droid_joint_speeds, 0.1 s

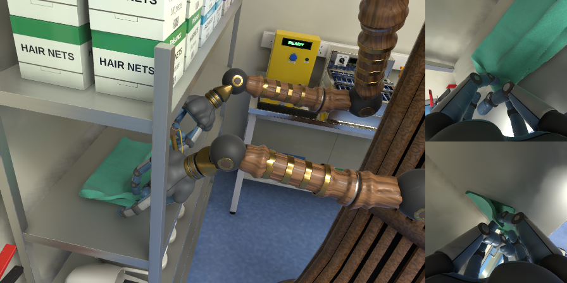R joints -3 -34 45 123 49 -52 -124, 411 -563 997, 77 -11 -63, 14 99 0, 0, tips 0 34 122, 12 -1 179, 0 54 179, -5 0 174. L joints -78 22 35 80 -6 -49 81, 579 -403 978, 49 -58 -66, -77 -64 -1, 18, tips 0 -34 122, 1 0 171, 0 -72 179, -14 0 181. Torso joints 575. Camera 857 203 1571, -54 -65 -54, -81 57 12

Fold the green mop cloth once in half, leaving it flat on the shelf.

[0.00, 0.00, -0.01, 0.00, 0.00, 0.00, 0.00, 0.99, 0.000, 0.000, 0.000, 0.000, 0.000, 0.000, 0.000, 0.000, 0.000, 0.000, 0.000, 0.000, 0.05, -0.01, 0.00, 0.01, 0.05, -0.01, -0.06, 0.91, 0.000, 0.000, 0.000, 0.000, 0.000, 0.000, 0.000, 0.000, 0.000, 0.000, 0.000, 0.000, 0.000]
